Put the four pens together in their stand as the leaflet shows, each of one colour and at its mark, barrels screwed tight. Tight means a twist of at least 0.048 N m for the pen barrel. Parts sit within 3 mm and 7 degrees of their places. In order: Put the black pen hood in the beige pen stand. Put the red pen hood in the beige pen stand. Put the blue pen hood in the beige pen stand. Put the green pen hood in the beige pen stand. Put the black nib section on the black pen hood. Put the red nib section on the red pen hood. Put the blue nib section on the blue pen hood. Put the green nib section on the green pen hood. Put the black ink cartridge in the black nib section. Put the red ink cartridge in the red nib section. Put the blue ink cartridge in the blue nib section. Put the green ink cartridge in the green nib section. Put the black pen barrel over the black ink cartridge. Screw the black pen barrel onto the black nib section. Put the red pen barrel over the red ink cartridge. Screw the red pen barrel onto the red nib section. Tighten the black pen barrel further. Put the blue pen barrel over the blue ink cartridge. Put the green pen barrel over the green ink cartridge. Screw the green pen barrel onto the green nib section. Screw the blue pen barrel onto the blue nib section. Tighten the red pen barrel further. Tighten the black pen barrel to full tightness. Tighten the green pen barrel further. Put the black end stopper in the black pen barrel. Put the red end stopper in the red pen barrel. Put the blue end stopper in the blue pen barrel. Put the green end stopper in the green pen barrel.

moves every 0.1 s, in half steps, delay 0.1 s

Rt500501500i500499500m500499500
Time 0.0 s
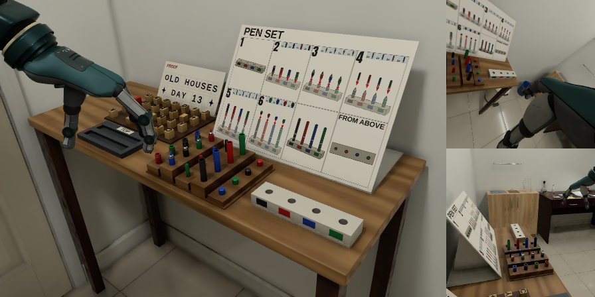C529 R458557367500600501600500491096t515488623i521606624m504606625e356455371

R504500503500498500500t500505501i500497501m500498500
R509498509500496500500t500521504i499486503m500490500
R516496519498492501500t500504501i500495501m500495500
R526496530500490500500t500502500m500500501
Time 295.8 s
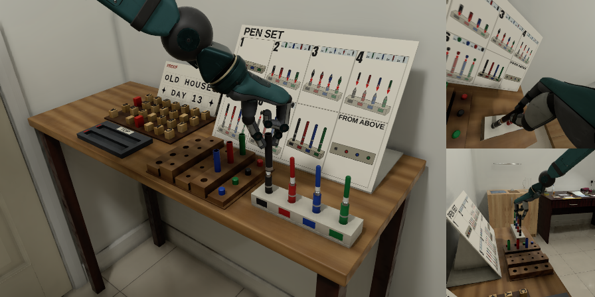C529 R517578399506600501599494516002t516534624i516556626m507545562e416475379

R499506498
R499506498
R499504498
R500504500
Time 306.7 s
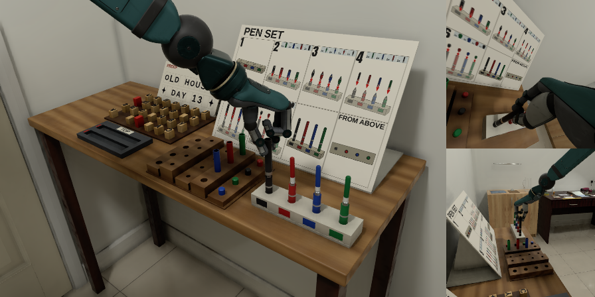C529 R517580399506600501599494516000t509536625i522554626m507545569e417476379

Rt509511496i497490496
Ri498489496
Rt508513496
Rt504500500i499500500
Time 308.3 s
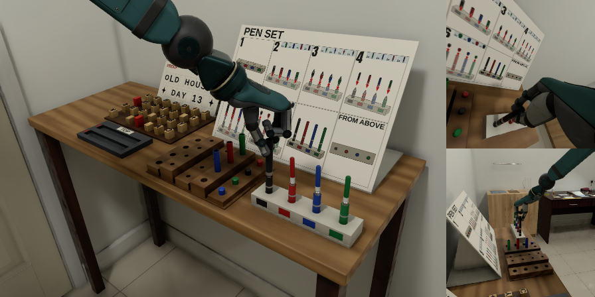C529 R517580399506600501599494516000t506538624i524553626m507545569e417476380

Rt510507498i497493497
Rt510508497
Rt509509497i496491496
Rt509510497
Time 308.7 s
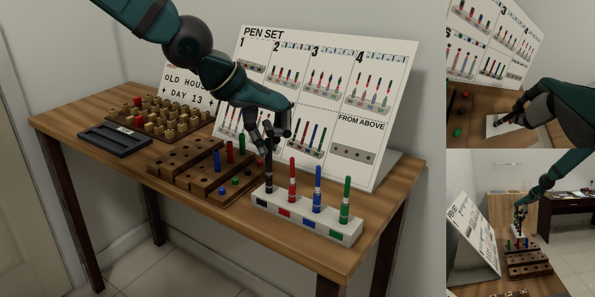C529 R517580399506600501599494516000t510536624i521555626m507545569e417476379

Rt508511496
Rt508512496i499489496
Rt507513496
Rt503499500i498502500
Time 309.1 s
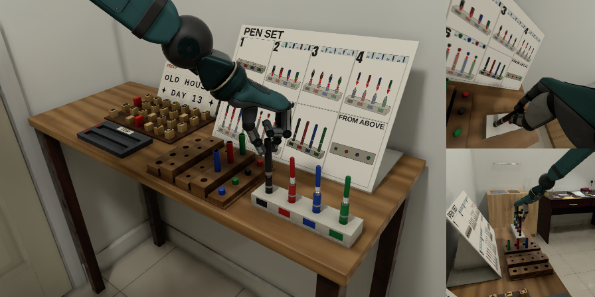C529 R517580399506600501599494516002t514534624i517556626m507545569e417476379

Rt502496500i499504500
Ri499504499
Rt497498499i503502499
Rt491501500i507500500
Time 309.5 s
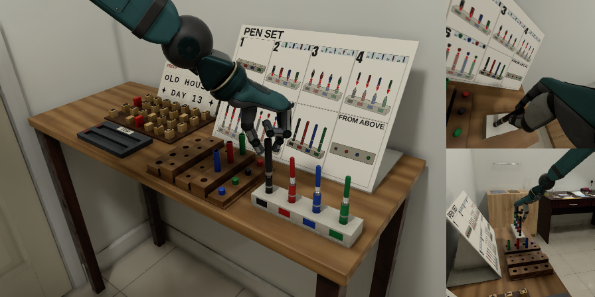C529 R517580399506600501599494516007t516530624i516560625m507545569e417476380

Rt488504500i510497501
Rt490505500i509495500
Rt497507499i503493499
Rt505510499i497490498
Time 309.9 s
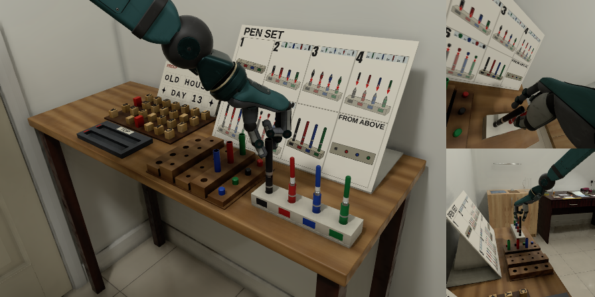C529 R517580399506600501599494516002t504534624i527557626m507545569e417476380

Rt509512499i494488497
Rt511507499i496492497
Ri497493497
Ri497493497
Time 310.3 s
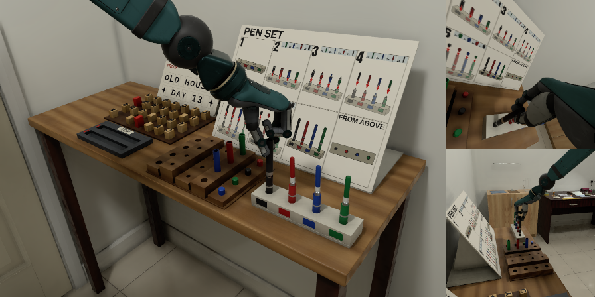C529 R517580399506600501599494516000t508538625i524553626m507545569e417476379

Rt509508497
Ri496491496
Rt508510496
Rt507511496i497489495
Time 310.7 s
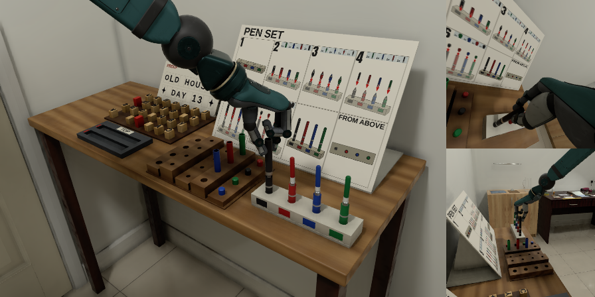C529 R517580399506600501599494516000t513535625i519556626m507545569e417476379

hold
Rt505512496
Rt501500500i499501500
Rt500497500i499503500
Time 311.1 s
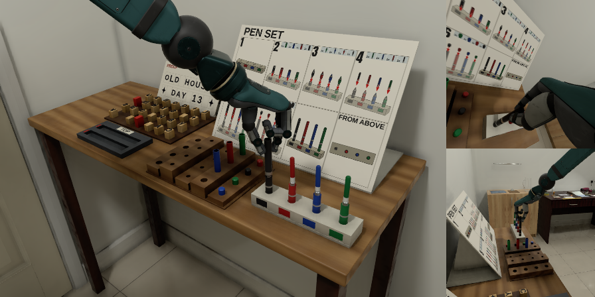C529 R517580399506600501599494516002t517534625i516557626m507545569e417476380

Rt500496500i499504500
Rt498497500i501503500
Rt494499500i506501500
Rt490503500i510498500
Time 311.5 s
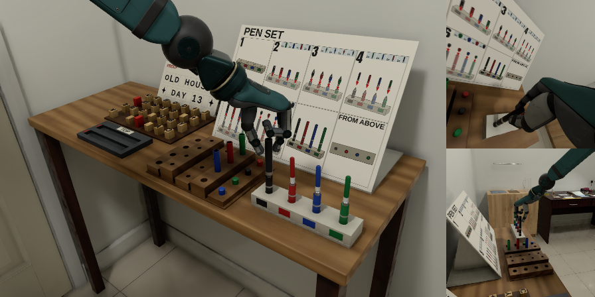C529 R517580399506600501599494516008t514530625i518560626m507545569e417476380

Rt489505500i510495500
Rt494507499i505494499
Rt502509499i499492499
Rt508511498i495489497
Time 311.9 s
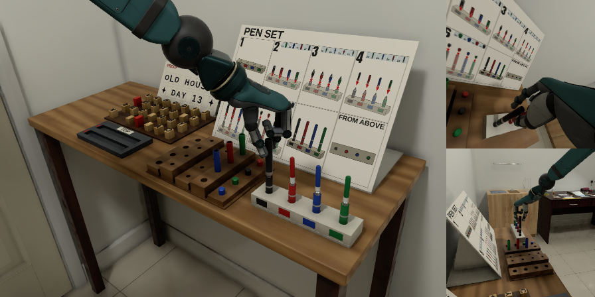C529 R517580399506600501599494516000t505537624i526554625m507545569e417476380

Rt509510498i495489497
Rt509506499i496492497
hold
Rt509506499
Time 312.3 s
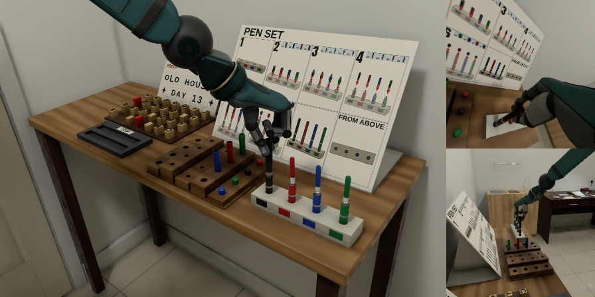C529 R517580399506600501599494516000t507538624i524553626m507545569e417476380

Rt509507498i497492497
Rt509508498
hold
Rt509509497i498491496
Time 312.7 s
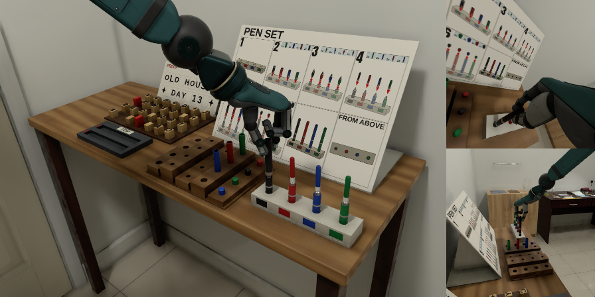C529 R517580399506600501599494516000t509536625i522554626m507545569e417476379

Ri498491496
hold
Rt499499500i500502500
Rt497497500i502504500
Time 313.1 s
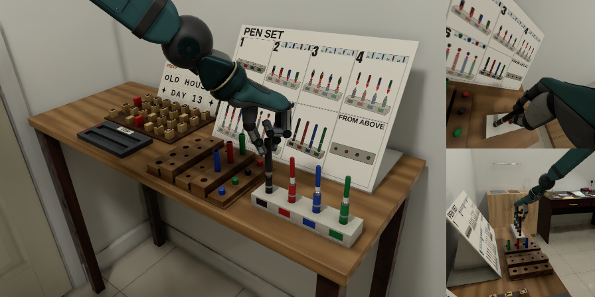C529 R517580399506600501599494516000t511535624i521556626m507545569e417476379

Rt497497500
Rt496499500i503501500
Rt496501500i504499500
Rt495503500i504497500
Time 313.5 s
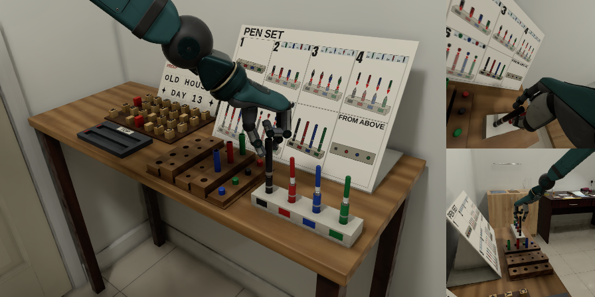C529 R517580399506600501599494516005t507532624i524559626m507545569e417476380

Rt498504499i503496499
Rt501506499i499494498
Rt507509499i496491498
Rt509511499i494489497
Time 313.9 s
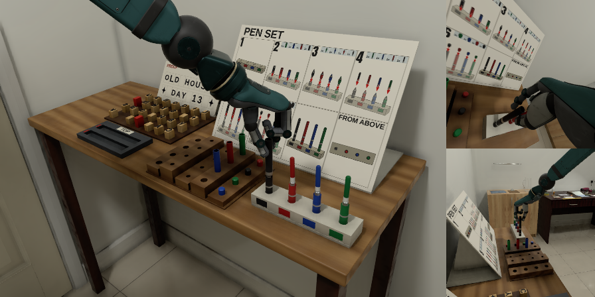C529 R517580399506600501599494516000t505537624i526553625m507545569e417476380

Rt510506499i496492498
Ri497493497
Rt509506499i498493497
hold
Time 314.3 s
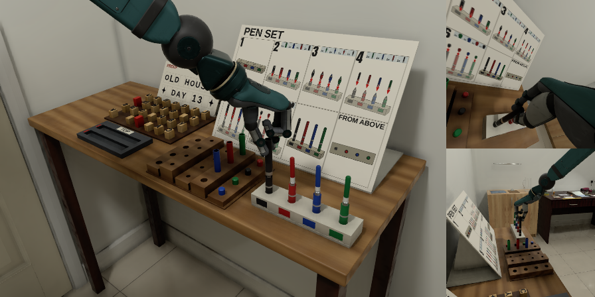C529 R517580399506600501599494516000t509536625i523554626m507545569e417476379

hold
hold
hold
hold
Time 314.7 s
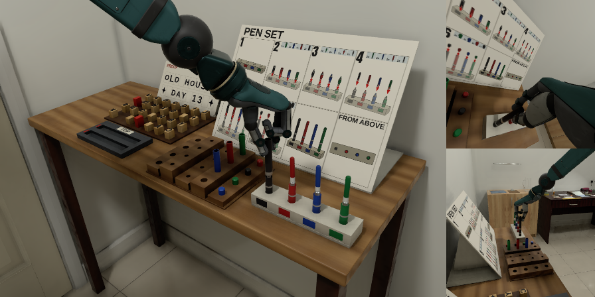C529 R517580399506600501599494516000t509536625i523554626m507545569e417476379

hold
Rt504510497i498490496
Rt500505498i500496498
Rt495500499i503501499
Rt495498500i503503500
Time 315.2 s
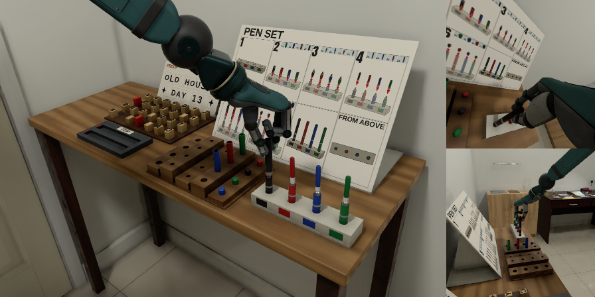C529 R517580399506600501599494516000t508537624i524554626m507545569e417476379

Rt499496500i500504500
Rt505494500i495505500
Rt509494500i491505500
Rt509496500i492504500
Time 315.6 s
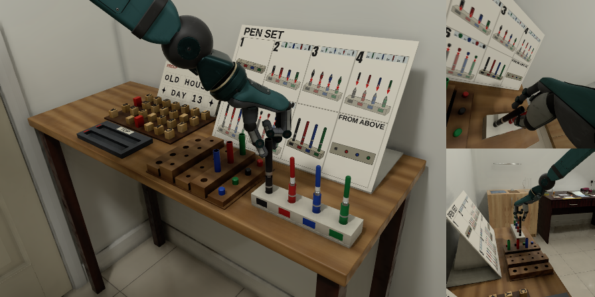C529 R517580399506600501599494516003t506533624i524558625m507545569e417476380

Rt499501500i502500500m500500501
Rt500501500i499501500m500499504
Rt502501500i497502500m500499505
Rt504506500i496496500
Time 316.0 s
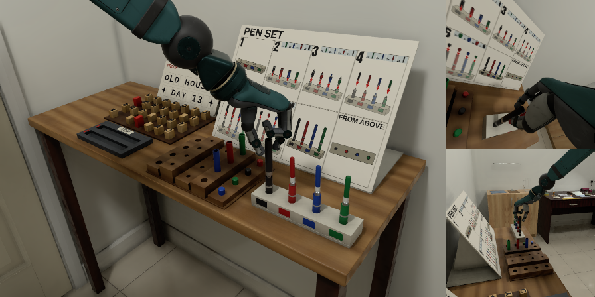C529 R517580399506600501599494516006t511531624i520561626m507544571e417476380

Rt503505500i498496500
Rt501505500i500495500
Rt501501499i500497499
Rt501505498i501493497m500500499
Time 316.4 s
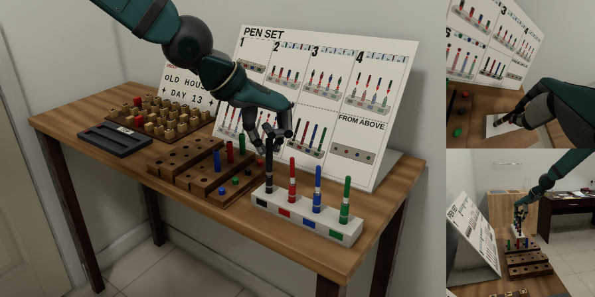C529 R517580399506600501599494516002t515535625i516559626m507543574e417476379

Rt501509497i501490496m500500497
Rt501511497i502491497
Rm500500497
Rm500500497
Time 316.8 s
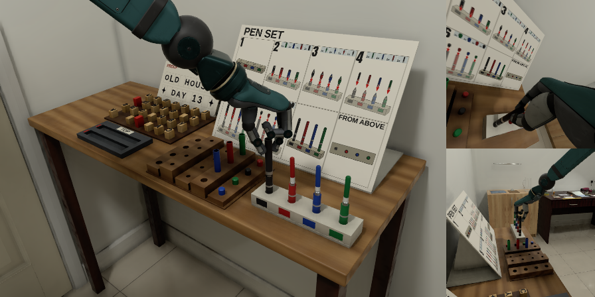C529 R517580399506600501599494516001t515535624i516557625m507544572e417476380

Rm500500497
Ri501490497m500500497
hold
Rm500500497
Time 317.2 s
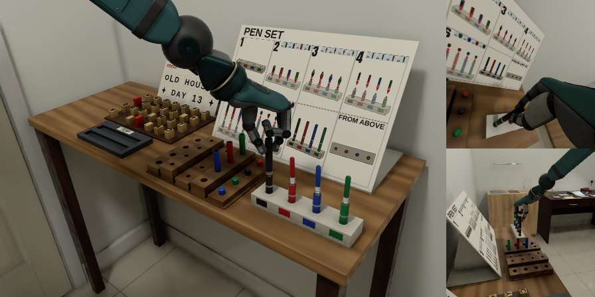C529 R517580399506600501599494516001t515535624i516558625m507544568e417476380

hold
Rm500500497
hold
hold
Rm500501498
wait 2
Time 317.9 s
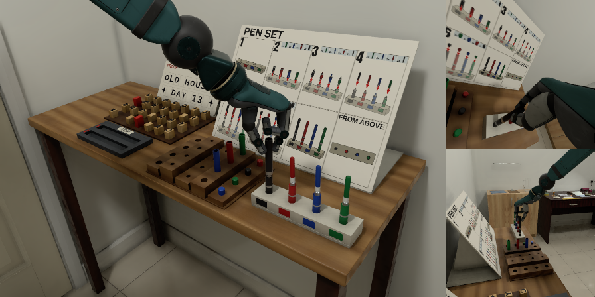C529 R517580399506600501599494516001t515535624i516558625m507544563e417476380

Rt501505498i501495498m500499502
Rt500496500i500504500m500499503
Rt498496500i501505500m500499504
Rt495497500i505503500m500500503
Rt491501500i509499500
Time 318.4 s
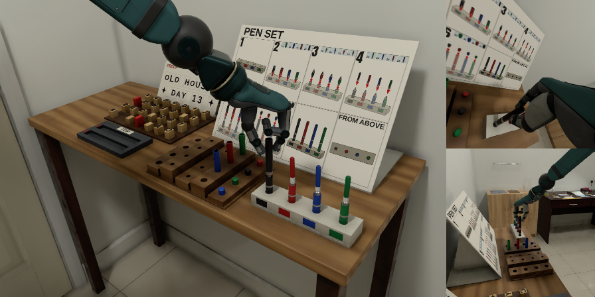C529 R517580399506600501599494516006t514532624i517562625m507544566e417476380

Rt490505500i510495500m500500502
Rt493506500i506494500
Rt500508500i500493499m500500502
Rt507510499i496490498
